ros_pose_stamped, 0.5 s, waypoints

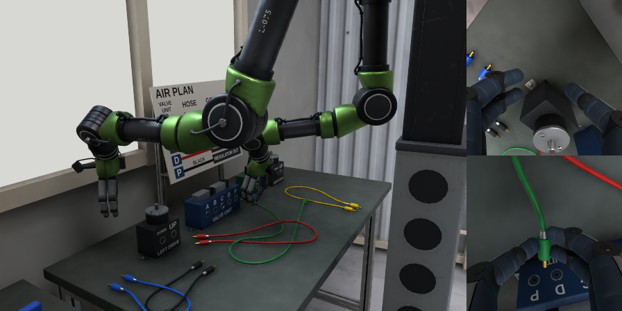R 387 -162 72, 20 4 -98, 21 98 8, 7, tips 0 -13 144, 12 10 146, -12 12 146. L 598 221 145, 1 0 -100, 64 -77 1, 45, tips 0 32 146, 12 -30 147, -12 -30 147. Base. Camera -152 847 516, 50 -83 -25, -86 -51 -2
right_pose: {position: {x: 0.3869, y: -0.1623, z: 0.0725}, orientation: {x: 0.107, y: 0.989, z: 0.031, w: 0.096}}
right_gripper: {position: 0.0068}
right_thumb: {thumb_x: 0.0000, thumb_y: -0.0129, thumb_z: 0.1440}
right_index: {index_x: 0.0115, index_y: 0.0103, index_z: 0.1457}
right_middle: {middle_x: -0.0115, middle_y: 0.0117, middle_z: 0.1459}
left_pose: {position: {x: 0.5980, y: 0.2207, z: 0.1451}, orientation: {x: 0.941, y: 0.338, z: 0.006, w: 0.002}}
left_gripper: {position: 0.0447}
left_thumb: {thumb_x: 0.0000, thumb_y: 0.0316, thumb_z: 0.1457}
left_index: {index_x: 0.0115, index_y: -0.0303, index_z: 0.1466}
left_middle: {middle_x: -0.0115, middle_y: -0.0303, middle_z: 0.1466}
base: {forward: 0.0000, left: 0.0000, turn_left: 0.000}

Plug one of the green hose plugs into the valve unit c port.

right_pose: {position: {x: 0.4308, y: -0.1238, z: 0.0533}, orientation: {x: -0.010, y: 0.999, z: 0.050, w: -0.001}}
right_gripper: {position: 0.0000}
right_thumb: {thumb_x: 0.0000, thumb_y: 0.0105, thumb_z: 0.1313}
right_index: {index_x: 0.0115, index_y: -0.0067, index_z: 0.1375}
right_middle: {middle_x: -0.0115, middle_y: -0.0065, middle_z: 0.1376}
left_pose: {position: {x: 0.5984, y: 0.2210, z: 0.1448}, orientation: {x: 0.941, y: 0.338, z: 0.006, w: 0.002}}
left_gripper: {position: 0.0450}
left_thumb: {thumb_x: 0.0000, thumb_y: 0.0312, thumb_z: 0.1458}
left_index: {index_x: 0.0115, index_y: -0.0306, index_z: 0.1466}
left_middle: {middle_x: -0.0115, middle_y: -0.0306, middle_z: 0.1466}
base: {forward: 0.0002, left: 0.0000, turn_left: 0.000}
